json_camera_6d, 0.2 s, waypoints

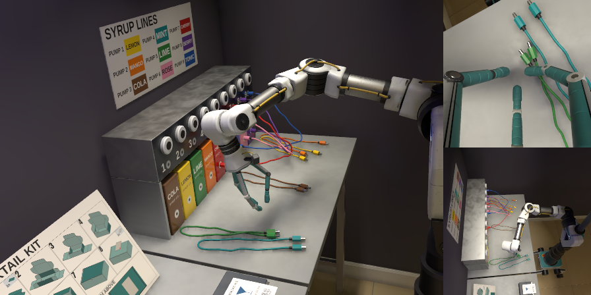R 119 172 1308, 44 82 36, -86 50 -7, 28, tips 0 -21 199, 18 10 199, -18 10 199. Base. Camera 1681, -10 -91 -41
{"arm": {"position": [0.119, 0.172, 1.308], "rotation": [0.240, 0.280, -0.930, -0.863, 0.499, -0.073], "gripper": 0.028, "thumb": [0.000, -0.021, 0.199], "index": [0.018, 0.010, 0.199], "middle": [-0.018, 0.010, 0.199]}, "base": [0.000, 0.000, 0.000]}

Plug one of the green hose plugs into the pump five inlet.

{"arm": {"position": [0.109, 0.201, 1.308], "rotation": [-0.063, 0.400, -0.915, -0.879, 0.412, 0.240], "gripper": 0.028, "thumb": [0.000, -0.021, 0.199], "index": [0.018, 0.010, 0.199], "middle": [-0.019, 0.010, 0.200]}, "base": [0.000, 0.000, 0.000]}
